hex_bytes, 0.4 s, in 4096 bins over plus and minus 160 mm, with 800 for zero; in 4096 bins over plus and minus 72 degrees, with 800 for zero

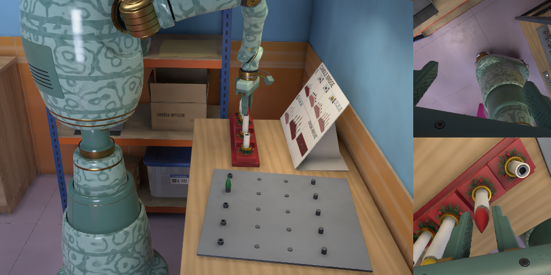R 155 673 1503, 0 100 0, -44 0 -90, 27. L -298 579 1891, 0 100 0, 73 0 -69, 110. Base. Camera 849, 1 47 88, 100 -1 0

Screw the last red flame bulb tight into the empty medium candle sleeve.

80880680080880B2B2C1C800800800800800800000800800800
